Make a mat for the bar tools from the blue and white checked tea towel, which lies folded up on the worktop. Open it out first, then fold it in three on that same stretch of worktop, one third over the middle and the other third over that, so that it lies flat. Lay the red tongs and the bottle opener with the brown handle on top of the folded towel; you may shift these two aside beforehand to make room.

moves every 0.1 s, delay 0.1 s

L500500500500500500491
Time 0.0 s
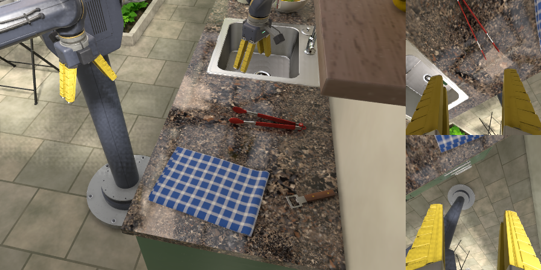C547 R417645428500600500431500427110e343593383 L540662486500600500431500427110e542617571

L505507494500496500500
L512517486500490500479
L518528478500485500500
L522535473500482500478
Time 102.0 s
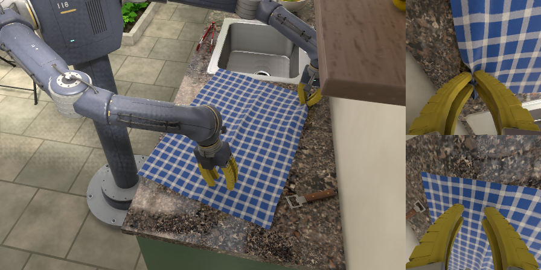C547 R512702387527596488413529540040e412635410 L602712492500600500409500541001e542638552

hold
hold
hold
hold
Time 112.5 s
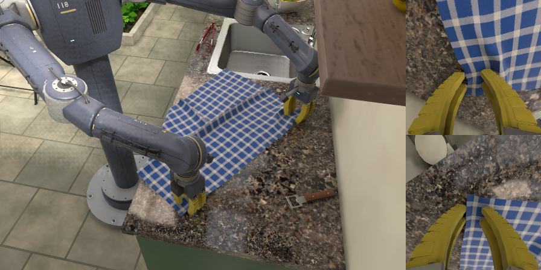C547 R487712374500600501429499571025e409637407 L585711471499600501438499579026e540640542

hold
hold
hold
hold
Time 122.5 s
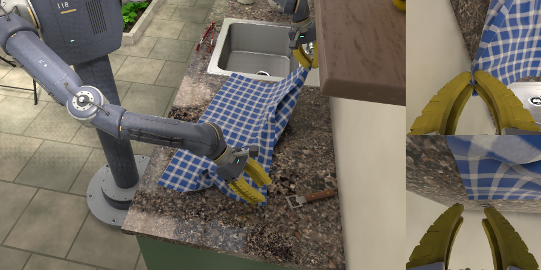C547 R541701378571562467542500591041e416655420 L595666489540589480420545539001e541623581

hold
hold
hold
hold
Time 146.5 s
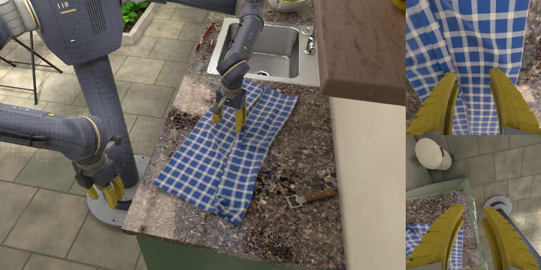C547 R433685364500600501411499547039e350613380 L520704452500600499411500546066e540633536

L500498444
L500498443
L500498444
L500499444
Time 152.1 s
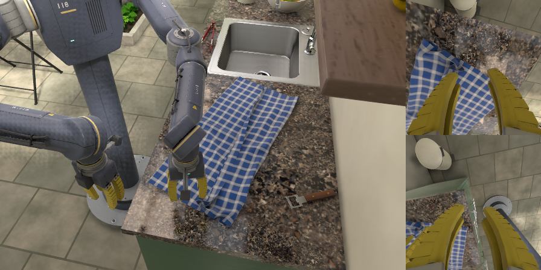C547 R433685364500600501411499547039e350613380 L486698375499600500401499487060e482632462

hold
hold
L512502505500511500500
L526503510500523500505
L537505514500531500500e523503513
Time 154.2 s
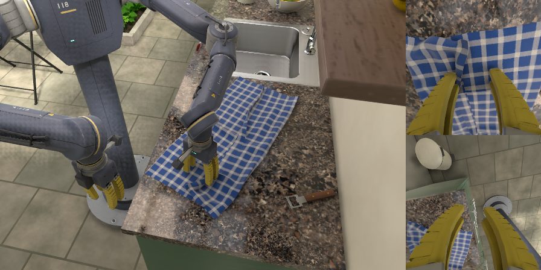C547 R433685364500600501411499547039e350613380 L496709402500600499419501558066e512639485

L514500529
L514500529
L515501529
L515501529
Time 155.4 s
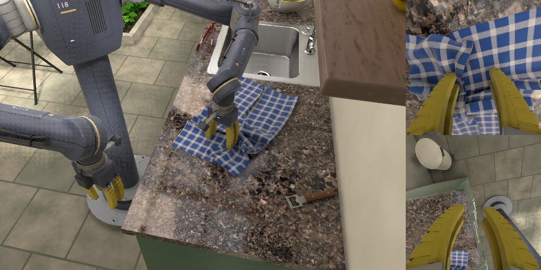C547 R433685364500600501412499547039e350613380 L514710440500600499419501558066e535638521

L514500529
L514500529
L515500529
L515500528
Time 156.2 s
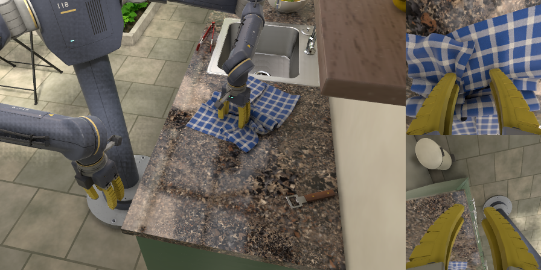C547 R433685364500600501411499547039e350613380 L526710465500600499419500558066e541637548

L515500528
L514500529
L514500529
L513496530500498500500
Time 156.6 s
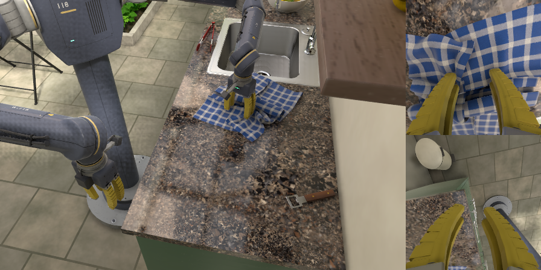C547 R433685364500600501411499547039e350613380 L532710478500600499419500558066e542636561

L510492532500496500500
L507486534501494500500
L505482533501493501500
L503482529500493501500
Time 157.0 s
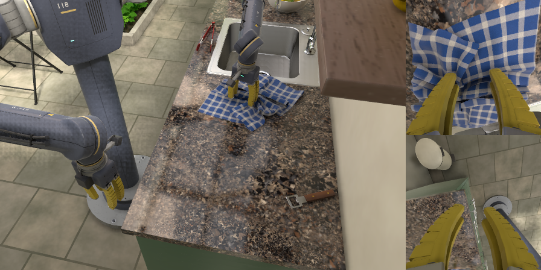C547 R433685364500600501411499547039e350613380 L536705492500600499415500553066e542633575

L502486524500494500500
L501492514501496500500
hold
hold
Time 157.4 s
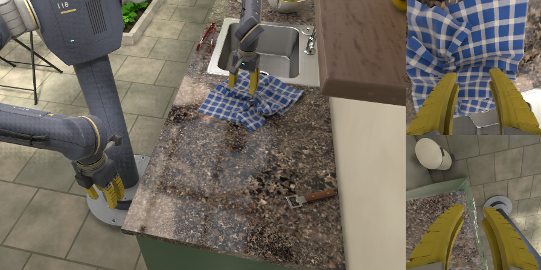C547 R433685364500600501412499547039e350613380 L537700500500600499411500546066e540629586

hold
hold
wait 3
R509501515 L504496505500500500497
R518503532 L507492509500500500494
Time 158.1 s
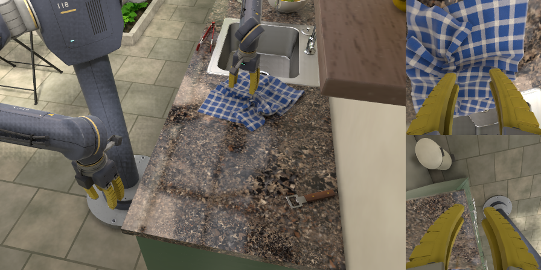C547 R433685364500600501412499547039e350613380 L537700500499600500411500546066e540629585

R525503545500499500500 L510490513
R528503550 L510489513500500500491
R529504553 L511488514
R529504553500499500500 L511488514500500500496
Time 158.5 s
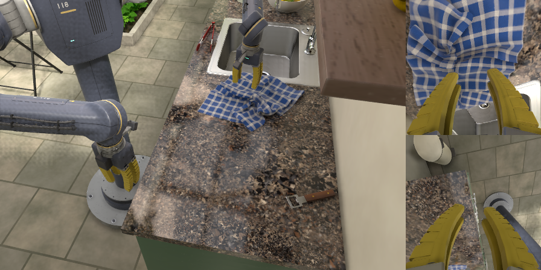C547 R443686381500600500411500546039e358613381 L540696505500600499411500546058e539628591

R529504552e533508508 L511488514
R529504553 L511488514500500500496
R529505554 L511488514
R530504553 L510489514500500500496
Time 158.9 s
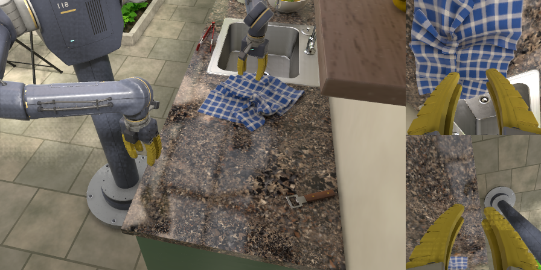C547 R455688404499600500411499545039e372616385 L545691511499600499411500546052e537626597

R530504552501499500500 L510490513
R529504552 L510491513501500500497
R528505551 L509492512
R526506548500499499500 L508493511500500500497
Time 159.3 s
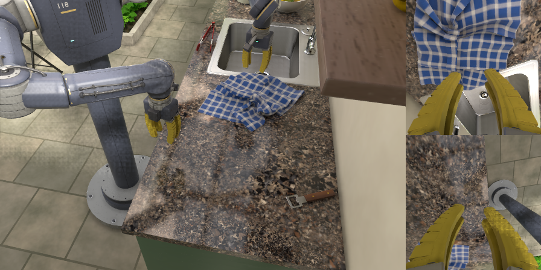C547 R467690427499600501410499545039e390618393 L549686517499600499411500546047e535624602

R524507544e533511521 L508494510
R522508540 L507495509
R521509537 L506497508
R521508537 L506498508500500500496
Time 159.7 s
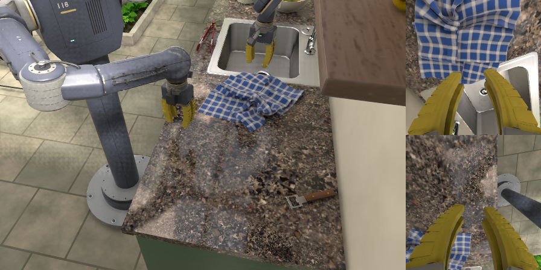C547 R478693447500600500410499544039e405622403 L553684521499600499411500546045e533624605

R521509538 L506499507
R520509538500499500500 L505499507
R520509537 L505499507
R521509537 L505500507500500499496
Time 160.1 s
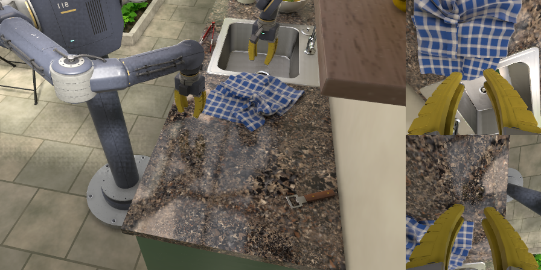C547 R487697463499600500410499543039e417625414 L555683524499600499411500546042e532623608

R521509537e523513530 L505500506
R520509537 L505500506500500500500
R518508533500499499500 L504500505
R515506527 L503500505
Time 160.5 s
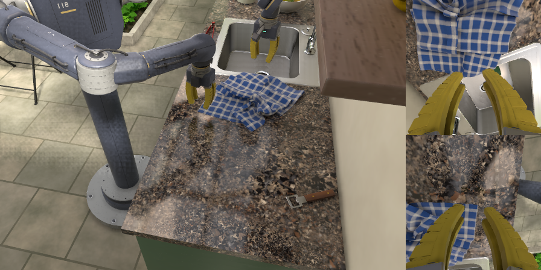C547 R495701479499600500410499543039e428629428 L557683527500600499411500546039e531623610

R508504515
hold
R500500500
hold
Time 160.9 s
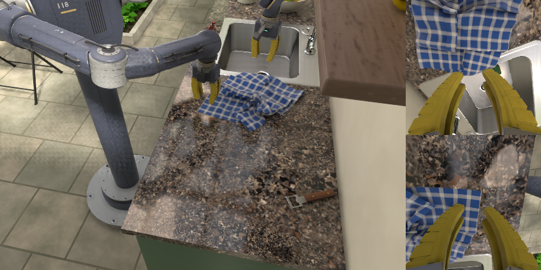C547 R499703487499600500409499542039e432631435 L558683529499600499411500546039e531623611

R500501500
R501508499
R501515499 L501500500
R501517500
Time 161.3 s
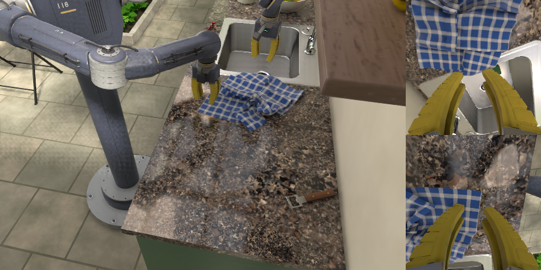C547 R500704487500600500409500542039e432632435 L558683528500600499411500546039e531623611

R500516500 L500500500
R500511500
R500507500
hold
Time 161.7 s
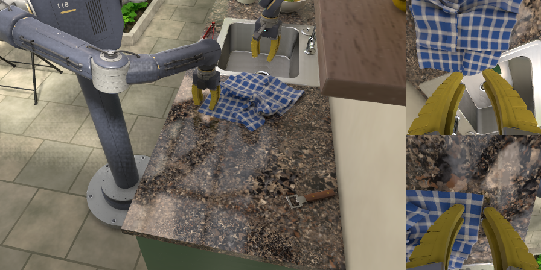C547 R500710486500600500409500542039e432636436 L558683528500600499411500546039e531623611

hold
R500501500
hold
hold
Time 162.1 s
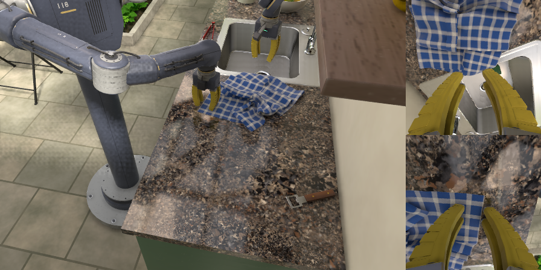C547 R500711486500600500409500542039e432636436 L558683529500600499411500546039e531623611

hold
hold
R500502500501500500461
hold
hold
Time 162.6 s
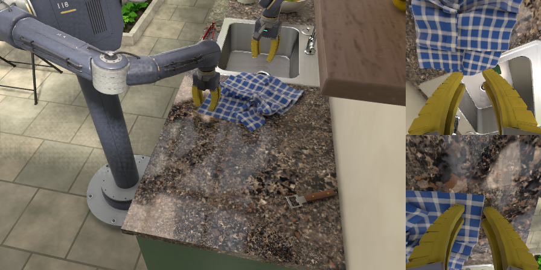C547 R500711486500600501409500542038e432636435 L558683529500600499411500546039e531623611

R500502500500500501500
hold
hold
hold
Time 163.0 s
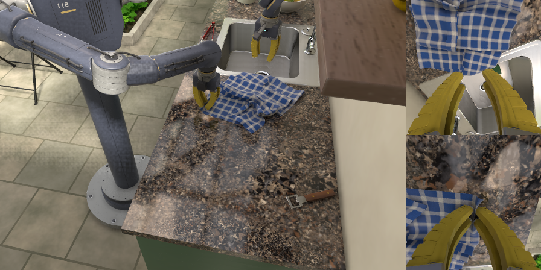C547 R500712486500600501409499542002e432637436 L558683529500600499411500546039e531623611

hold
hold
hold
hold
hold
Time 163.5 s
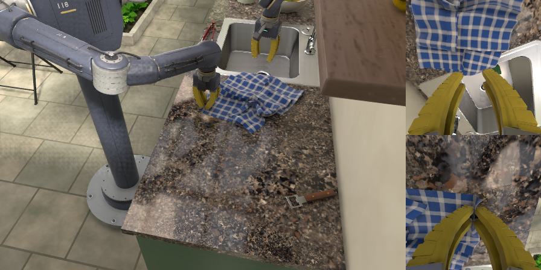C547 R500712486500600501409499542001e432637436 L558683529500600499411500546039e531623611

hold
hold
R496493492
R492486482
R488484472 L497501499
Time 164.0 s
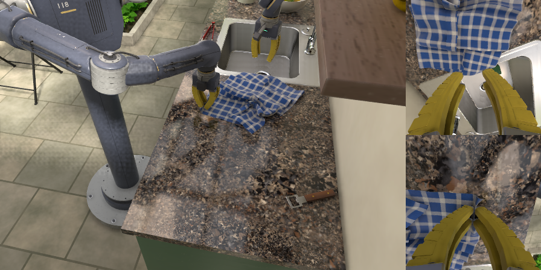C547 R499710484500600501409499542001e431636434 L558683529500600499411500546039e531623611

R486486466 L495501498
R484490459e477494468 L494502498
R483494454 L494502498
R482498453 L493502498
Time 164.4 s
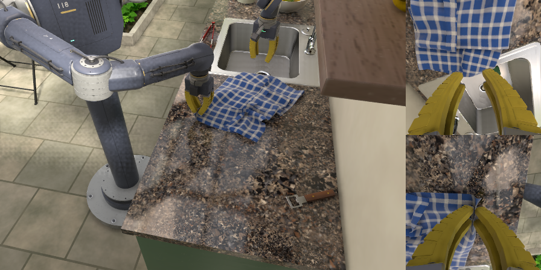C547 R493705468500600501409500542001e424631422 L556683528500600499411500546039e531623611

R482499453 L493502498
R481500453 L492503497
R481499452 L491504497
R481499452 L490504496
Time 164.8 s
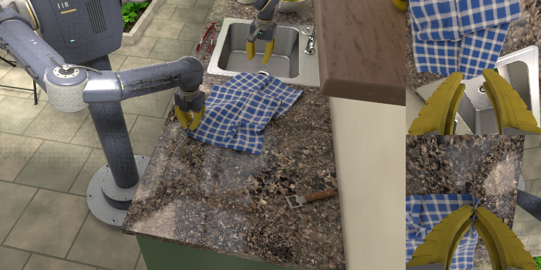C547 R485704448500600501409499542001e412629409 L553685527500600499411500546039e531624611

R482499453 L490504496
R482500454e473499480 L490505495
R483501456 L489505495
R483502457 L489505495
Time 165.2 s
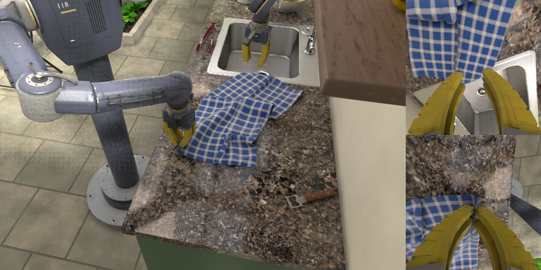C547 R477704428500600501409499542001e399628399 L548687525500600499411500546039e531624610

R484501458 L490506495
R483501457 L489507495
R483501458 L489507495
R484501458 L489507495
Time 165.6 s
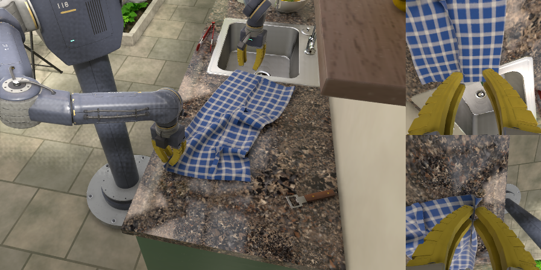C547 R470704409500600501409499542001e389627392 L544689523500600499411500546039e532625608

R485501458 L488507494
R484502457 L488507494
R483502459 L488507494
R485501463 L490506494
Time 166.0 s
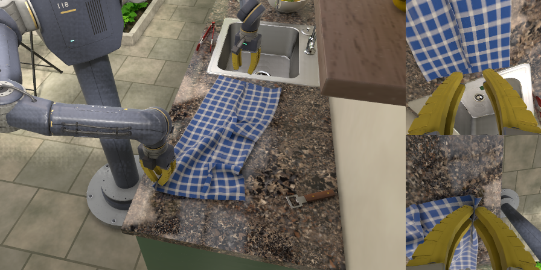C547 R463705391499600501409499542001e381626388 L538692520500600499411500546039e533625606

R489500470 L492505496
R494500483 L495503498
hold
R500500500499500500500
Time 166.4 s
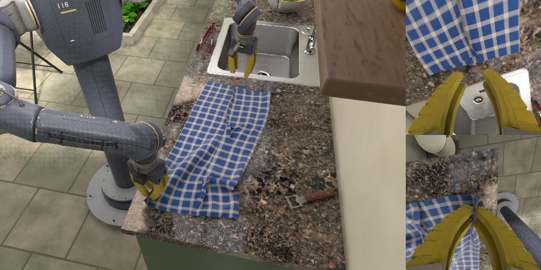C547 R459705380500600501409499542001e376626386 L536694519500600499411500546039e534626605

hold
R500500500
hold
hold
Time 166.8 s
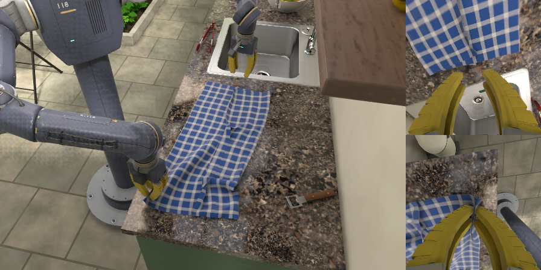C547 R459705380500600501409499542001e376626386 L536694518500600499411500546039e534626605

hold
hold
hold
hold
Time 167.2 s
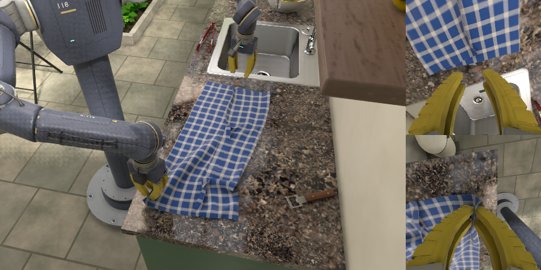C547 R459705380500600501409499542001e376626386 L536694519500600499411500546039e534626605

hold
hold
L486502499500498500500
L471505497500496500500
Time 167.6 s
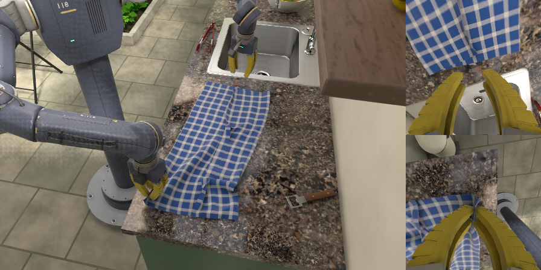C547 R459705380499600501409499542001e376625386 L535694518500600499411500546039e534626605

L460507496500494500500e504499491
L456508496500493500500
L454510495500493500500
L455514496500493501500
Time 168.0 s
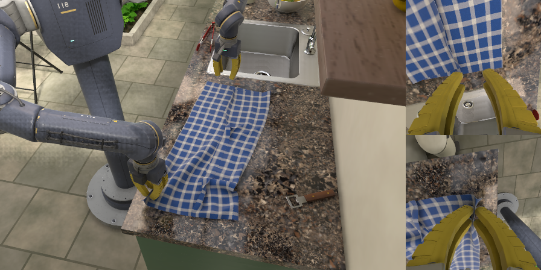C547 R459705380499600501409499542001e376626386 L518697517500600499407501537039e535626601

L461516496500494501500
L468514498500496501500
L482508499500498501500
hold
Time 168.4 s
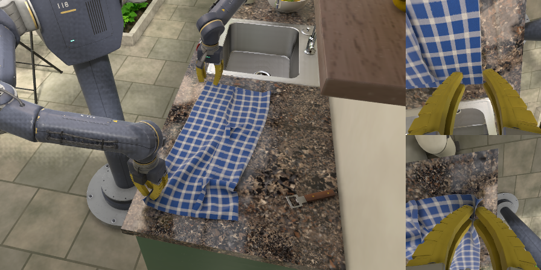C547 R459705380499600501409499542001e376626386 L502703515500600499405500530039e538630593

hold
hold
hold
hold
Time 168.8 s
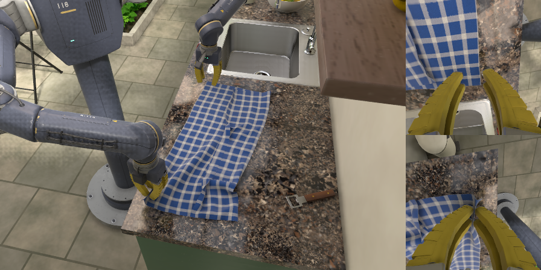C547 R459705380500600500409499542001e376626386 L502703515500600499405500530039e538630593

hold
L499508499
L497516499
L497517499
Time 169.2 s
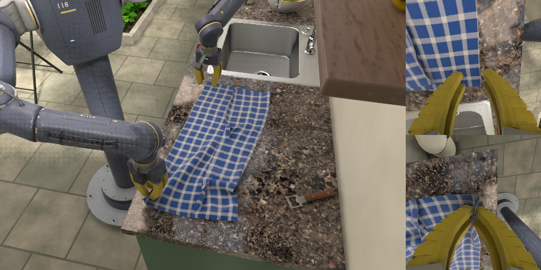C547 R459705380500600500409499542001e376626386 L502706515500600499405500530039e538631592

L498514500
L499510500
L500507500
hold
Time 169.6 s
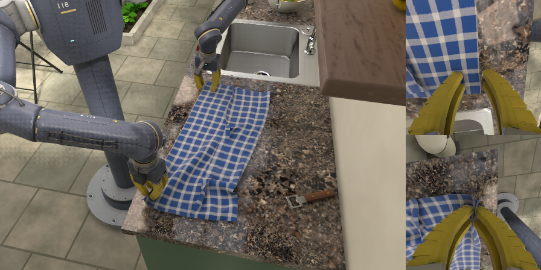C547 R459705380500600500409499542001e376626386 L501711515499600500405500530039e538634591

L500502500
hold
hold
hold
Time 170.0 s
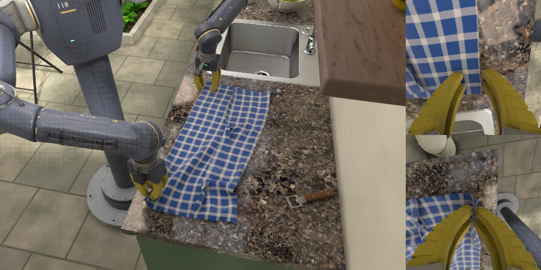C547 R459705380500600500409499542001e376626386 L501711515500600499405500530039e538634591

hold
L499502500500500500460
hold
hold
